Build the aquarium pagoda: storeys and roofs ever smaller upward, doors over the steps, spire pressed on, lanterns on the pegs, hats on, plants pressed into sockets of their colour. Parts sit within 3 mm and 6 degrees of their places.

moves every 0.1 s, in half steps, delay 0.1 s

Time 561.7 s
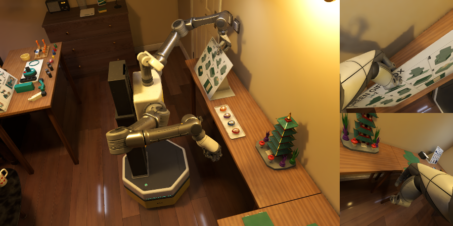C542 R533765456500600500583500445018t515526634i517575635m507547580r489544571e429709443 L572742664451587492415450485002t517461634i525444636m506443635r488443631e504710708

Lt499506499i499491498m500492500r500491500
Lt498509500i500487500m500489500r500490500
Lt498510501i500488500m500489500r500490500
Lt498510501i500489500m500489500r500489500
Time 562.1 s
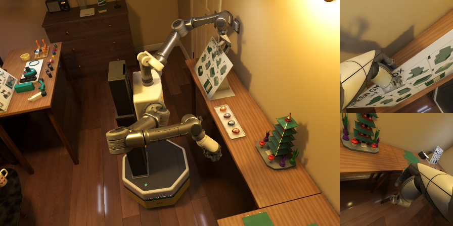C542 R533765456500600500583500445018t515526634i517575635m507547580r489544571e429709443 L572742664451587492415450485020t515468634i525432636m506433635r488433631e504709708

Lt499509500i500491499m500490500r500489500
Lt499505500
Lt500501500
hold
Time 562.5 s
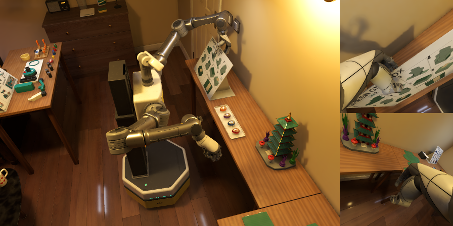C542 R533765456500600500583500445018t515526634i517575635m507547580r489544571e429709443 L572742664451587492415450485040t514478634i525421635m506421635r488421631e504709708

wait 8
L499498502
L501492503
L507480503
L518464503
L526450504
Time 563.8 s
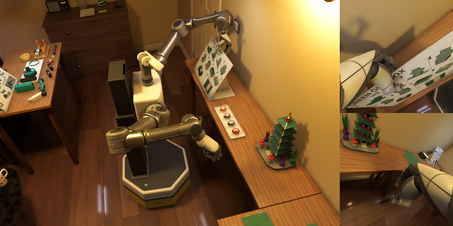C542 R533765456500600500583500445018t515526634i517575635m507547580r489544571e429709443 L573740665451587491415450485040t514477634i525421635m506421635r488421631e505709707

L520438508
L502428512500500496500
L470426514501498492500
L433434515503494488500
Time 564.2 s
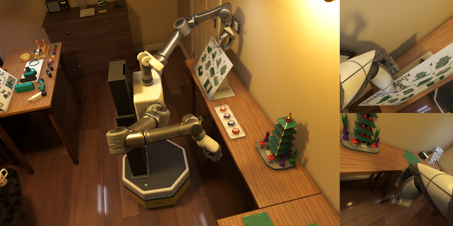C542 R534765456500600500583500445018t515526634i517575635m507547580r489544571e429709443 L577728666451587491414451485040t514477634i525421635m506421635r488421631e508704702

L411444515504494486500
L407452515503494488500
L417458513502494490500e434486529
L431464510501496492500
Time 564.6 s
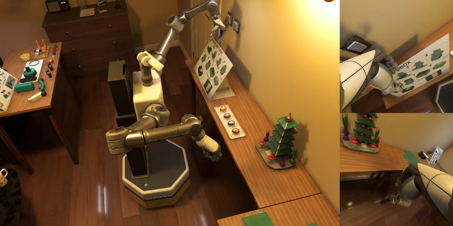C542 R533765456500600500583500445018t515526634i517575635m507547580r489544571e429709443 L561715669461591491411460480040t514477634i525421635m506421635r488421631e494700709

L445470507500498494500
L458478507502498496500
L472484506502498496500
L484492502
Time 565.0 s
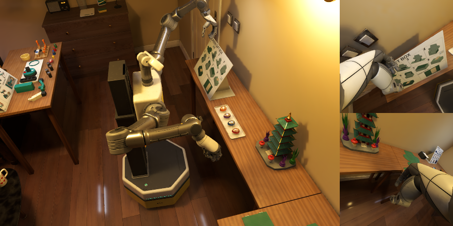C542 R533765456500600500583500445018t515526634i517575635m507547580r489544571e429709442 L549709671466594491409465477040t514477634i525421635m506421635r488421631e484699712

hold
hold
hold
hold
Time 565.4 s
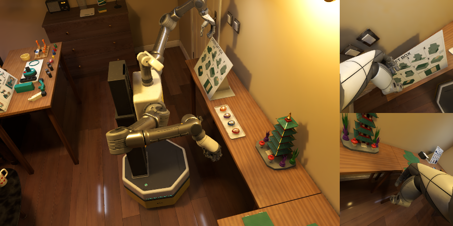C542 R533765456500600500583500445018t515526634i517575635m507547580r489544571e429709442 L548708671467594492409466477040t514477634i525421635m506421635r488421631e483699713

hold
hold
hold
hold
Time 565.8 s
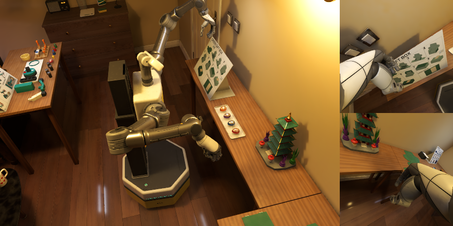C542 R533765456500600500583500445018t515526634i517575635m507547580r489544571e429709442 L547708671467594492409466477040t514477634i525421635m506421635r488421631e483699713

hold
hold
hold
hold
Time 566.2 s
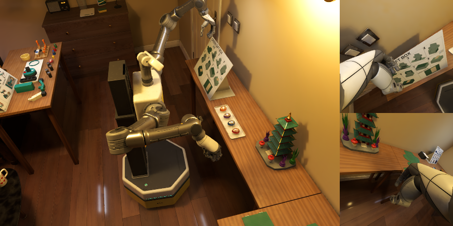C542 R533765456500600500583500445018t515526634i517575635m507547580r489544571e429709442 L548708671467594492409466477040t514477634i525421635m506421635r488421631e483699713

done
